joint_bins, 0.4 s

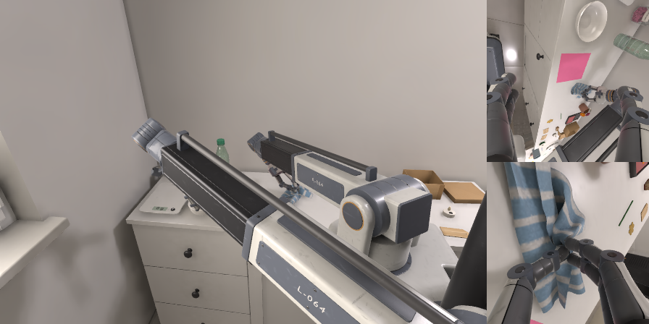R joints 57 82 209 -28 -112 145, 240 -649 835, -63 17 -76, -67 36 64, 0, tips 0 -8 145, 12 4 146, -12 6 146. L joints -35 102 232 33 -92 140, 521 -327 1039, -21 -52 -83, 23 -85 47, 126, tips 0 75 145, 12 -74 147, -12 -74 147. Torso joints 601. Camera 242 363 1478, 18 -87 -46, -98 -18 -5

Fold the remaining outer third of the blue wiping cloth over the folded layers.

129 128 127 128 127 127 1 128 128 128 128 128 128 128 128 128 128 128 128 128 128 128 255 128 128 128 128 128 128 128 128 128 128
